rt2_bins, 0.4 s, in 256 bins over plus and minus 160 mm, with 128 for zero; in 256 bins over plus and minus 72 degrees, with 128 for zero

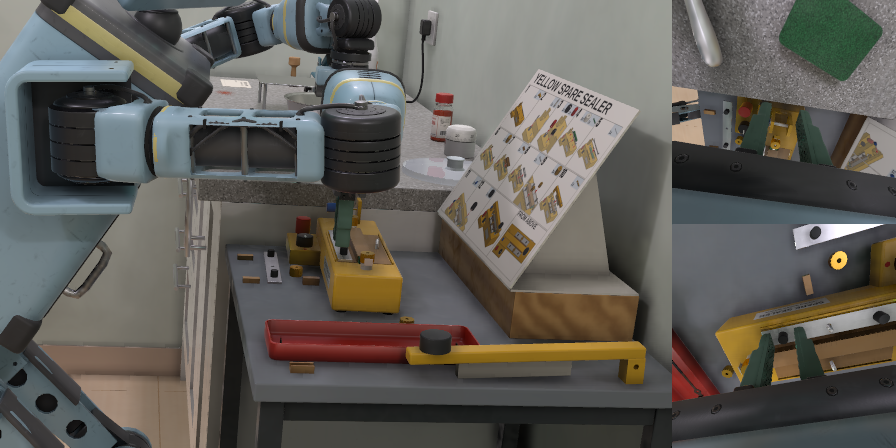R 427 -28 93, -1 -1 -100, 1 100 -1, 24. L 452 259 187, 0 -1 -100, 100 -1 0, 29. Base. Camera 217 -1636 536, 12 96 -25, 99 -10 9

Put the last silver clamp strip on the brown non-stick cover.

0 82 159 108 128 128 129 199 128 128 128 128 128 128 187 128 128 128
